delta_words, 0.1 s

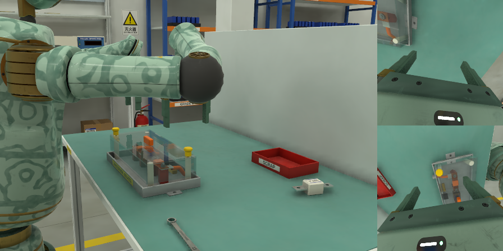R -5 206 958, 0 100 0, -89 0 -46, 107. L -208 229 1351, 0 100 0, -44 0 90, 110. Base. Camera 392, 0 22 97, 100 0 0

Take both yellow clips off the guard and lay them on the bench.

R right 1 down 8 near 2 tipaway 0 close 31 L left 6 near 29 cw 15 close 36
